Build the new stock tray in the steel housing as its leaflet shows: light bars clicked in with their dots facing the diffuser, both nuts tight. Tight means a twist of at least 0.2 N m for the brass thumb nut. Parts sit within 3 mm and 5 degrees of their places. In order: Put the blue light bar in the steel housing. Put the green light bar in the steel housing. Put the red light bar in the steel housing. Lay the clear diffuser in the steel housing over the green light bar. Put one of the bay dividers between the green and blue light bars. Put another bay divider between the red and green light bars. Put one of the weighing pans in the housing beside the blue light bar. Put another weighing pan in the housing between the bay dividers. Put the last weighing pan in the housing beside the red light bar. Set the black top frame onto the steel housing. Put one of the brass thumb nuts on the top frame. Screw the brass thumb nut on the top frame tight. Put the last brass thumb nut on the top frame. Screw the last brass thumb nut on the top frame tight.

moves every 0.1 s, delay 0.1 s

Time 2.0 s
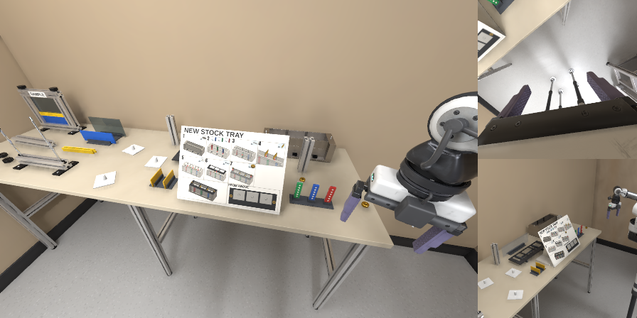C536 R567578299499600506586504449110e584548213 E518536

hold
R500497500
R500490500e500491500
R500482500e500482500
R500475500e500476500
R500475500e500476500
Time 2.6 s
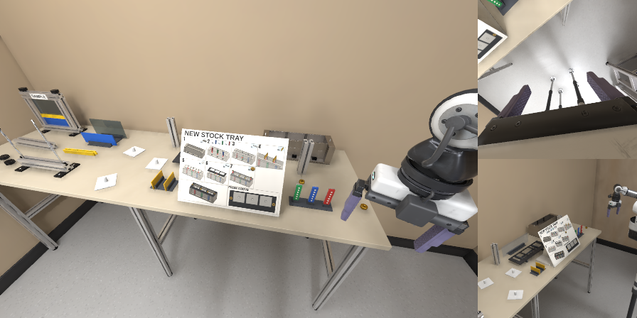C536 R567577299499600506586504449110e584549213 E518536

R500477500e500477500
R500483500e501480499
hold
hold
hold
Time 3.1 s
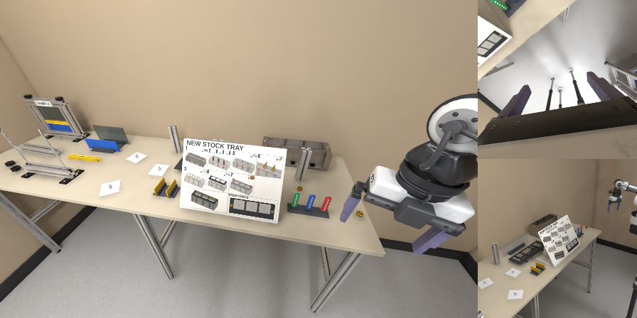C536 R567578299499600506586504449110e585548213 E518536

hold
hold
E498502
E484518
E462545
E440571
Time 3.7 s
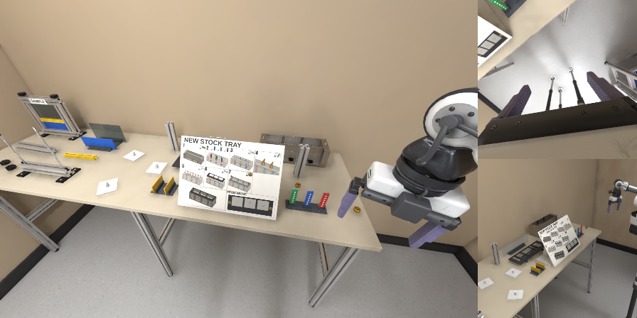C537 R565577302499600506587504451110e585548216 E516538

E431581
E443568
hold
hold
hold
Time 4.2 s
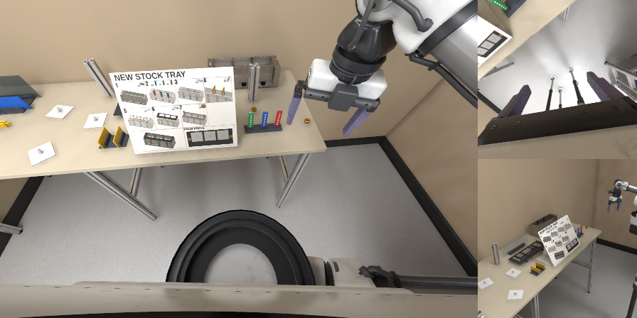C556 R542571321497600505597504477110e585541244 E501557

hold
hold
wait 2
B503500501
B513499505
B528497510
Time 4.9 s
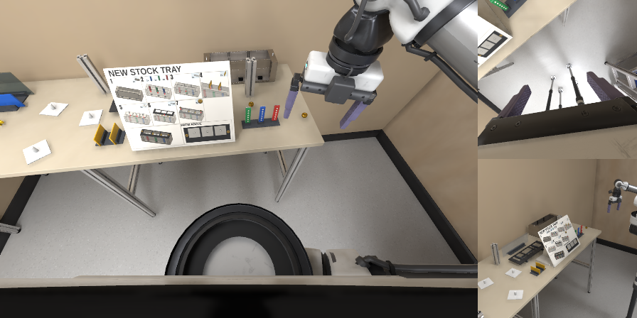C557 R541571322497600505597504478110e585541245 E500557

B543496515
B554495518
B561495521
B564495522
B562495522
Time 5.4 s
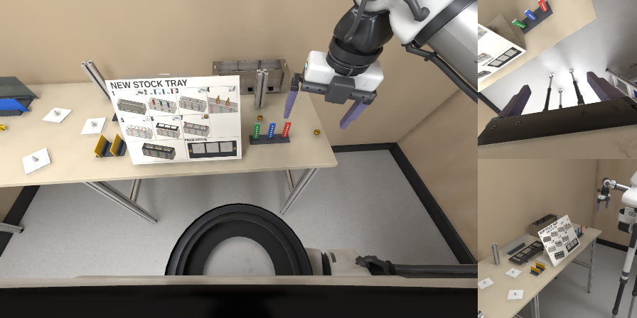C557 R541571322497600505597504478110e585541241 E500557

B556496519
B546496516
B534497512
B519498507
hold
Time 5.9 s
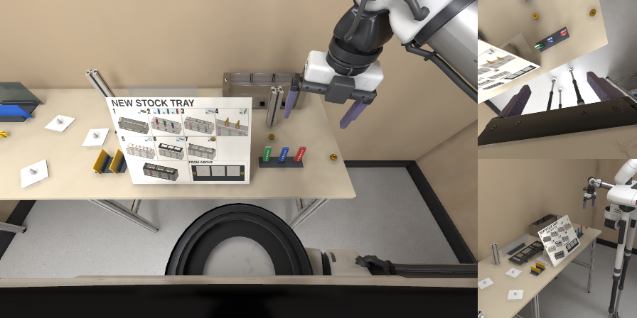C557 R541571322497600505597504478110e585541243 E500557

hold
hold
hold
hold
hold
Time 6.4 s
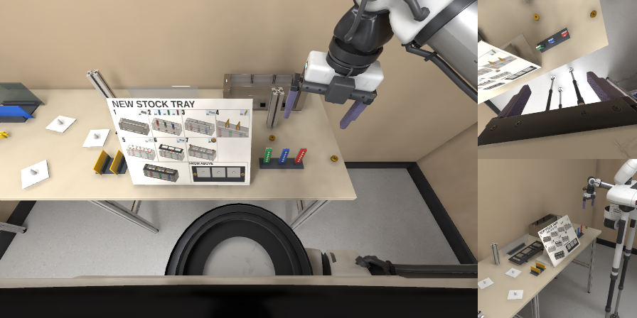C557 R541571322497600505597504478110e585541245 E500557

hold
R500508501504497499484
R500517503509494499462
R501525504513492498500
R501526505514491497460
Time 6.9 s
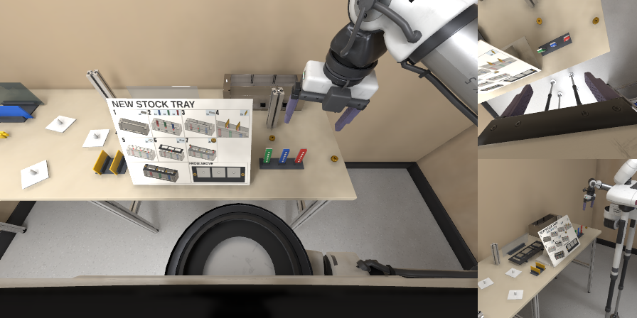C557 R541575323498599513598505483094e586545243 E500557

R500526504514491497466
R500524504513492497471
R500519502511494497500
R500514502508495498500
R500507501504497499500
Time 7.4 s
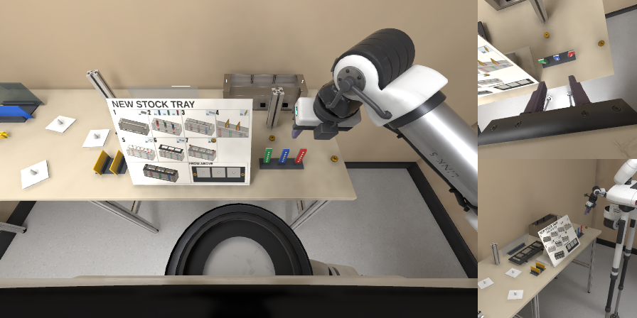C557 R542587325500594534600501497044e588560235 E500557

hold
hold
R500500500
R500503501
R500515506500501500500
R499530512
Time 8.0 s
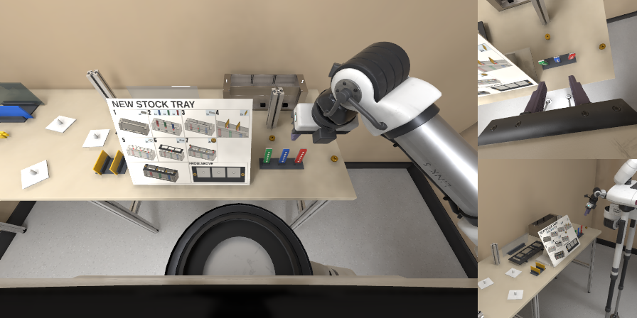C557 R542589325500593536600501499044e588563233 E500557

R499543517500501500500
R499548519500501500500
R500548519
R500545518500501500500
R500536515
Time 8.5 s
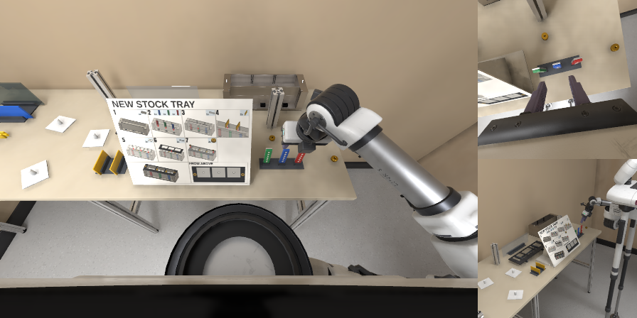C557 R542611334500593536600501497044e590572239 E500557

R500525511501501500500
R501512505
R500504502
hold
hold
R501510504500498499500
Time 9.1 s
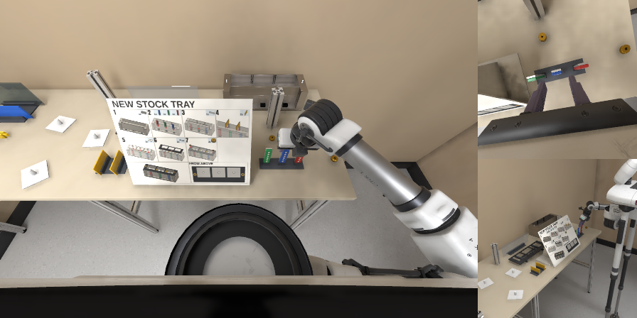C557 R542620338500593536600501496044e590577242 E500557

R502520508500497499500
R501524510500497500500
R501522508
R500518506500500500500
R500513505
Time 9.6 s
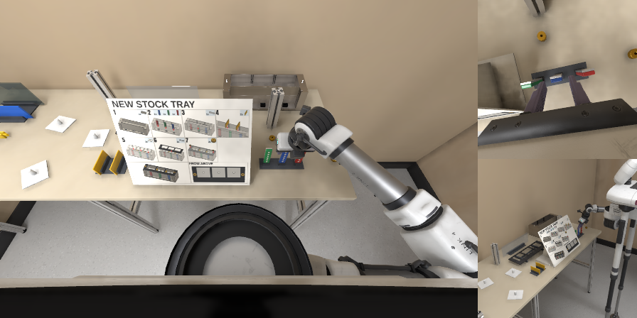C557 R542628341500593536600501500044e590581244 E500557

R499507503
hold
R500500500
R500499500500500500460
R500500500500500500460
R500500500500500500460
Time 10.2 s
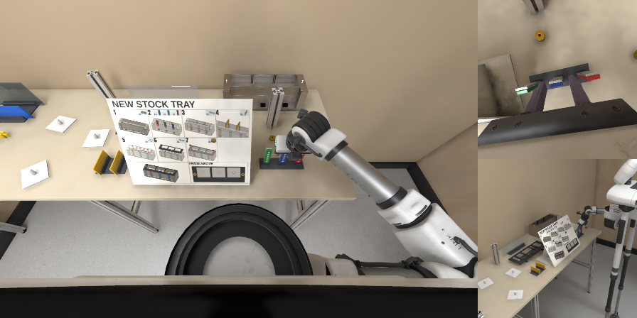C557 R542632342500593536600500500044e590583246 E500557

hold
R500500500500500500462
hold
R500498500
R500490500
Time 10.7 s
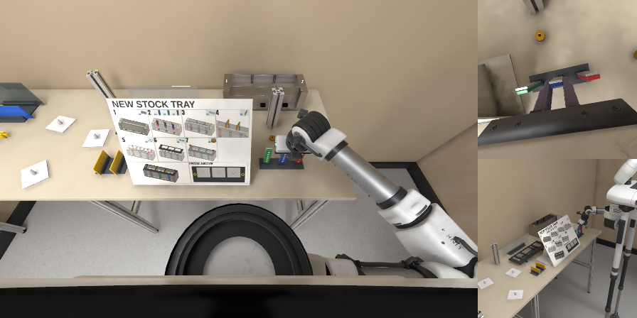C557 R542632342500593536600500500021e590583246 E500557

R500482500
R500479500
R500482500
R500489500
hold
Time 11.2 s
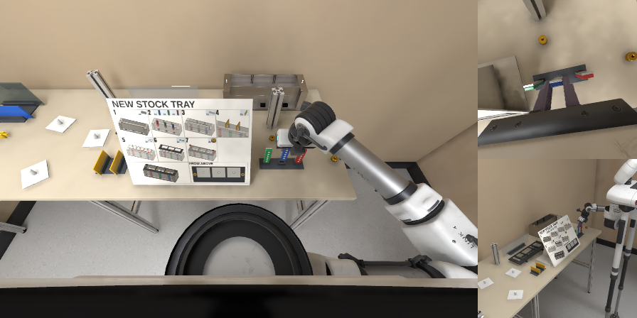C557 R542625342500593536600500500022e590579246 E500557

hold
hold
R504498518
R508496536
R511494550e499499542
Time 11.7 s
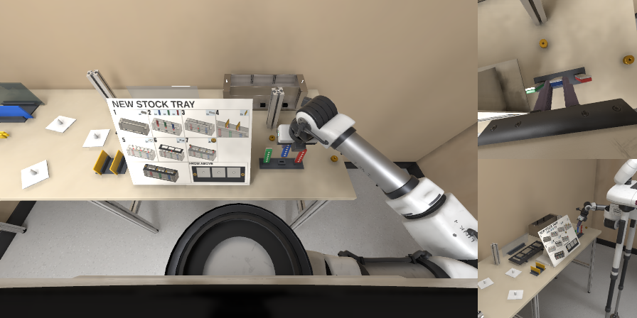C557 R543623347500593536600500500021e590578249 E500557

R511493554
R512492556
R512492557
R512493557
R512493558501501500500
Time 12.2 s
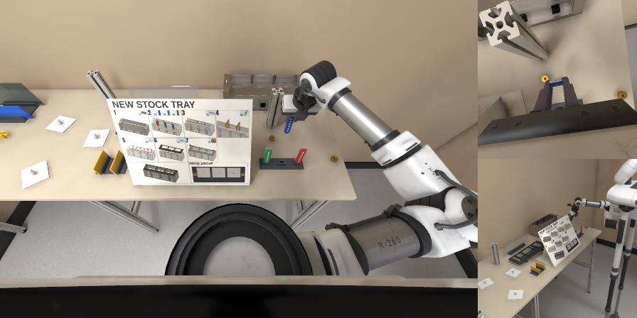C557 R549620374500593536600501500021e588576271 E500557

R512493557
R511492557
R510493558
R510494558
R508498555500501499500
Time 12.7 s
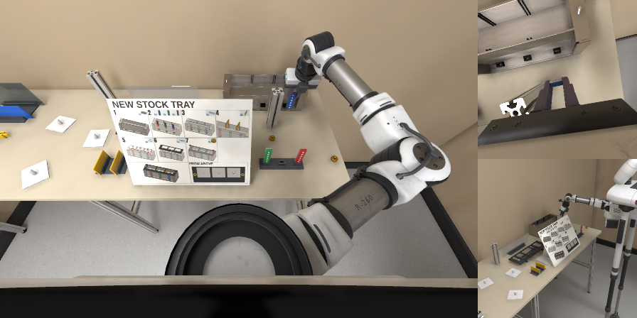C557 R554617404499593536600501499021e579573295 E500557

R506504550
R503516536
R501525520501500499500
R501523508
R501514503
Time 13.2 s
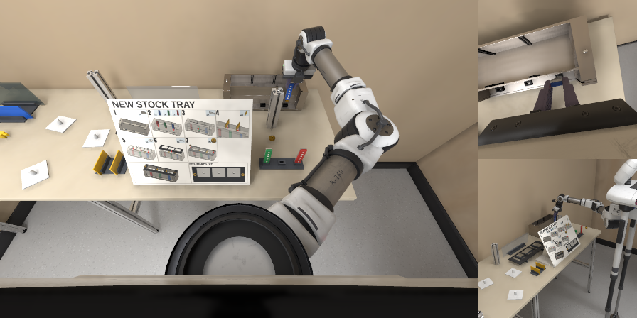C557 R556623422500594535600500498021e566573312 E500557

R500508501
R500506500
hold
hold
hold
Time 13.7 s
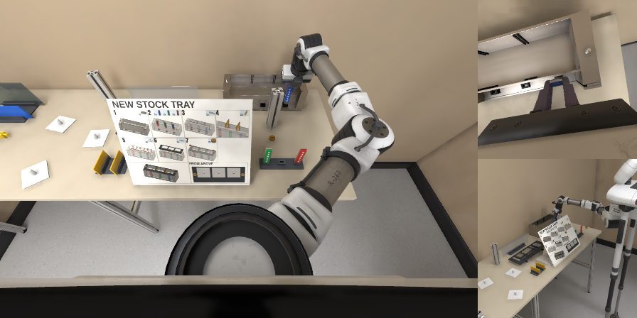C557 R556627423501593536600500498021e566576313 E500557

hold
R499500500502500500500
R499500499503500501500
R499502499
R500504500
R500507500
R500507500
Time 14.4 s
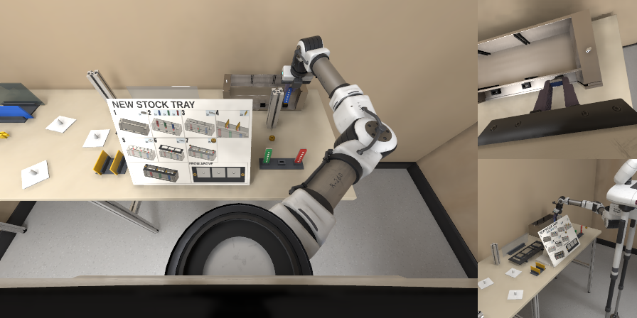C557 R556627422500592538600501498021e567577311 E500557

R500506500
R500505500
R500505500
R500505500
R500505500
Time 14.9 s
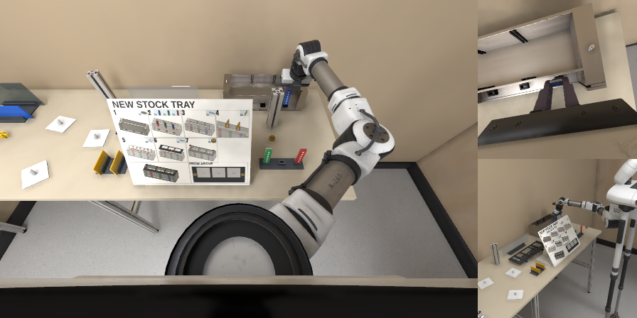C557 R556630423500592538600501498021e567578311 E500557

hold
hold
R500503500
R500501500
R500499500
R500497500
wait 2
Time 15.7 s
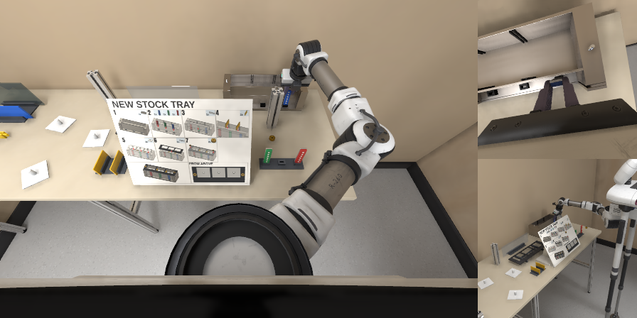C557 R556630422500592538600501498021e567578311 E500557

R500499500
hold
hold
hold
R500500500
hold
hold
hold
R500500500500500500514
R500500500500500500513
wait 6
R500484493
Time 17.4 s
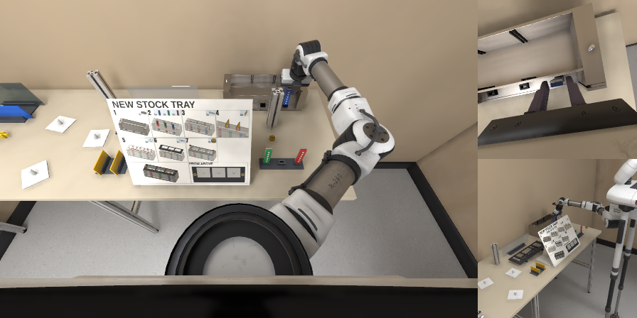C557 R556630423500592538600501498034e567578311 E500557

R500469486
R505464475
R509472466499500500505
R512483456498500500500
R511493448497499500503
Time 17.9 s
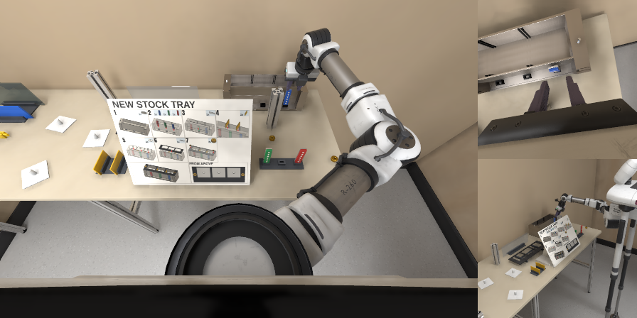C557 R558618413500592538600501498034e574573303 E500557

R505499442497499500500
R497500441497499500500
R487499443497499501500
R480499445496499501503
R474499447
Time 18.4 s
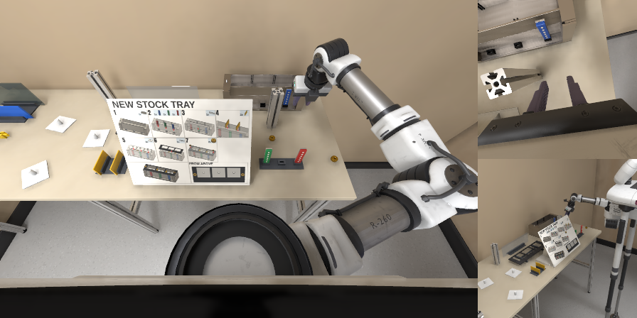C557 R558616386500594535600500499037e586571281 E500557

R471500449497499500504e507500472
R468500451497499500500e505502477
R466500452496499500500e504499480
R465499453
R466500453497499501500
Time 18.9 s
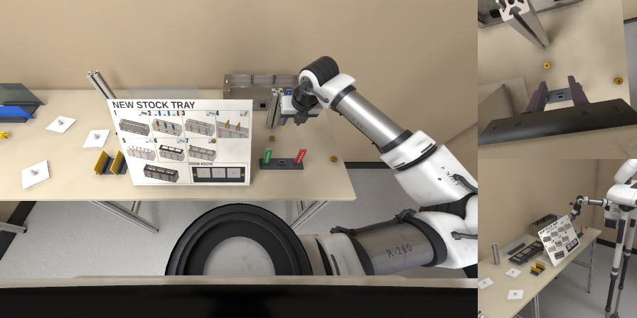C557 R543615360500595531600500501041e589571266 E500557

R468502456497499501500
R471506461497500501506
R478512474
R486516487
R494512496499499500500
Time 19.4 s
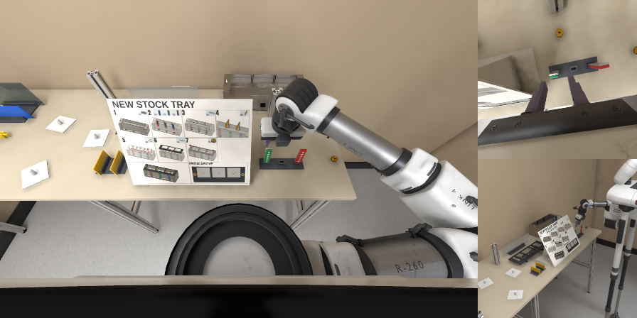C557 R528617340499596527600500501041e590570259 E500557

R497505499499499500497
hold
hold
R501500501500500500507
hold
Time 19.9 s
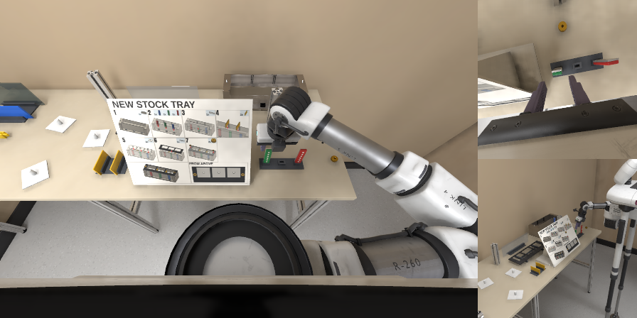C557 R527620339499596526600500502044e590571260 E500557

R500500500
hold
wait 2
R501510503500502500500
R501521507500503501500
R501526508
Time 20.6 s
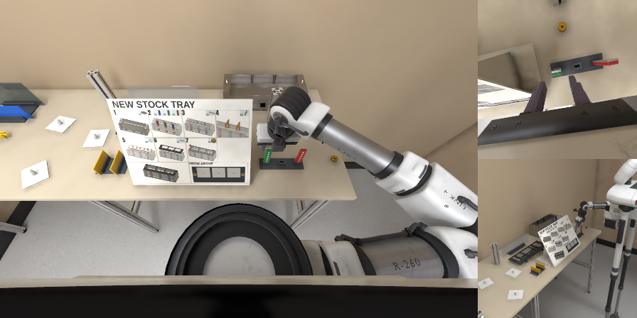C557 R527621339499596526600500501044e590572260 E500557

R500523506
R499518504
R500513503
R500507502
R500503501
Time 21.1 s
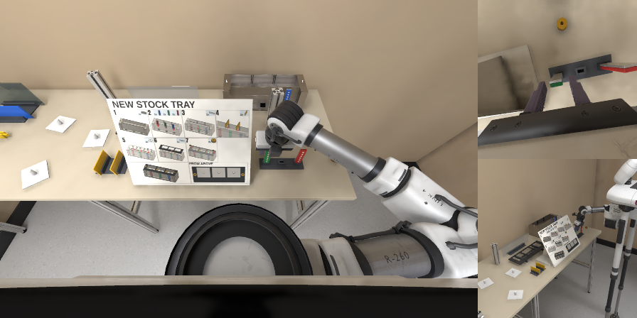C557 R527631342499596526600501499044e590577262 E500557

hold
R500500500500500500460
R500500500500500500460
R500500500500500500460
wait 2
R500500500500500500466
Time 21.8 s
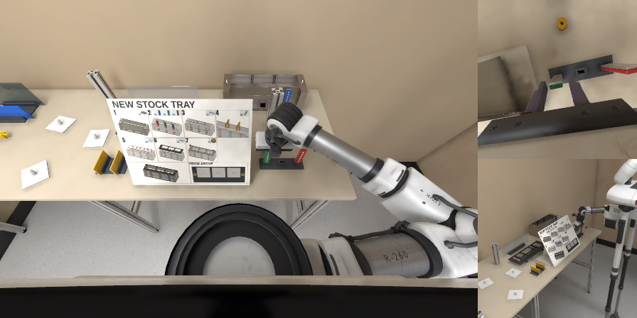C557 R527633342499596526600501499034e590577262 E500557

hold
hold
R500498500
R501490500
R501482500
R500479500
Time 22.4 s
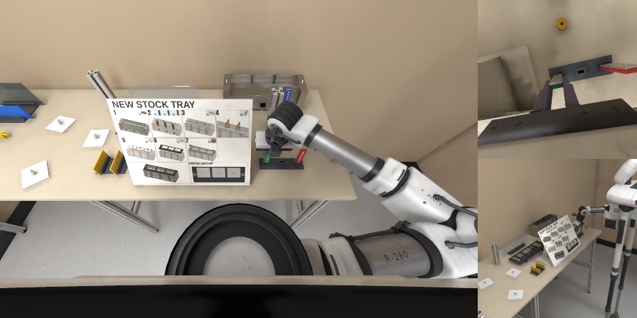C557 R527631342499596526600501499021e590577262 E500557

R500482500
R500489501
hold
hold
hold
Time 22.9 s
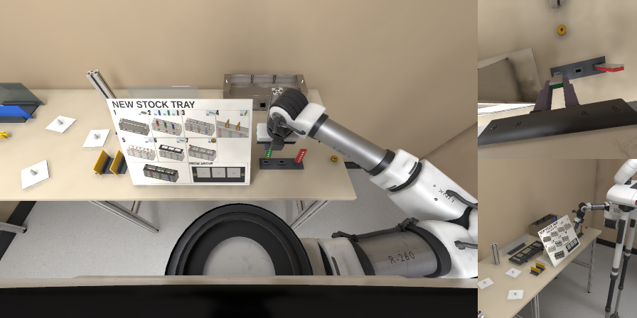C557 R527624343499596526600501499021e590573263 E500557

R508491513
R516482528
R523476540
R525474544e495490523
R527472546e494491525
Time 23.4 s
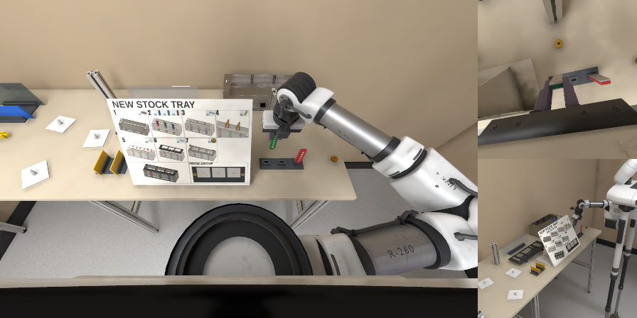C557 R533618352499597526600501499021e589570267 E500557

R528472546500501499500
R528472547
R527473547
R524474550
R520478552
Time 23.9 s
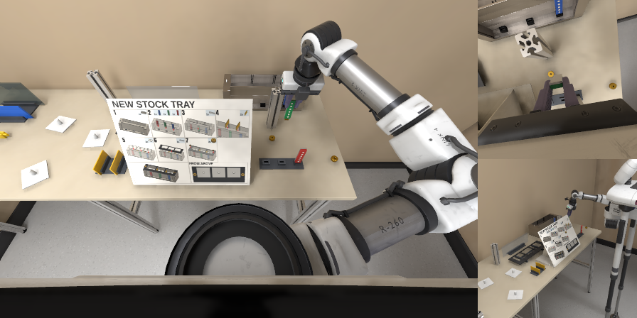C557 R547604376499597525600501499021e585563281 E500557

R511486555
R500496557
R486509554
R474520548501501499500
R466529539
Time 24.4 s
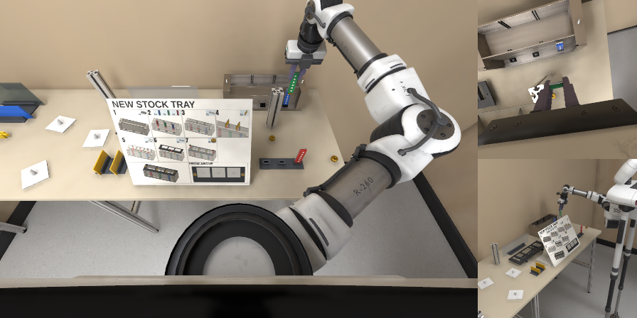C557 R550599403499597525600501499021e573559303 E500557

R462533533
R464537527501500499500
R468539523
R478538517
R489535511
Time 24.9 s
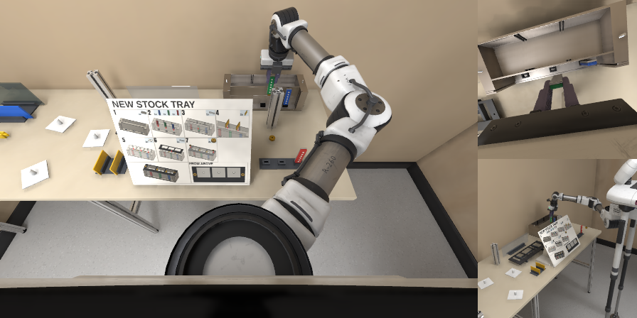C557 R533615420500597526600500498021e559566319 E500557

R496525506
R499515503
R499508501
R500506500
hold
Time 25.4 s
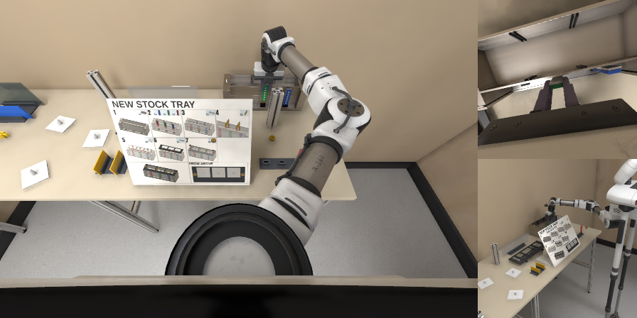C557 R530626423501597526600500498021e556572322 E500557

hold
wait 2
R499501499
hold
R499503499
R499504500
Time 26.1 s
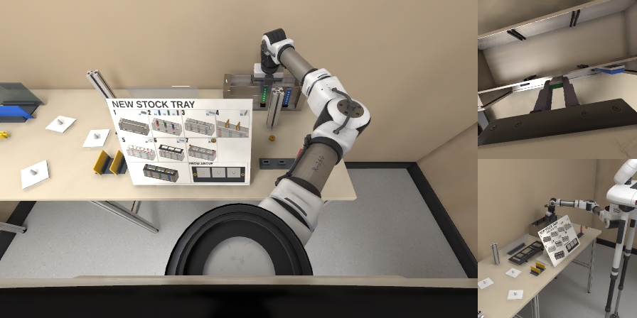C557 R529628423501597526600500498021e556572322 E500557

R500506500
R500506500
R500506500
R500506500
R500506500
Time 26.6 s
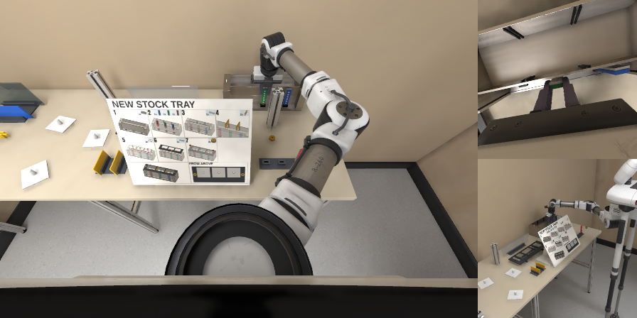C557 R529631423501596526600500498021e556574322 E500557

R500506500
hold
hold
R499503499
R499502499
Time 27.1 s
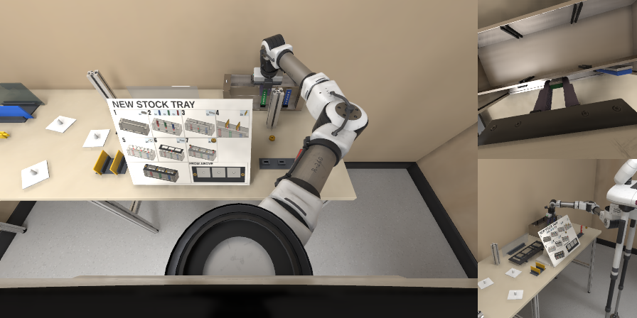C557 R529632423501596527600500498021e556574322 E500557

R499500499
R500499500
hold
hold
R499498499
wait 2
R500497499
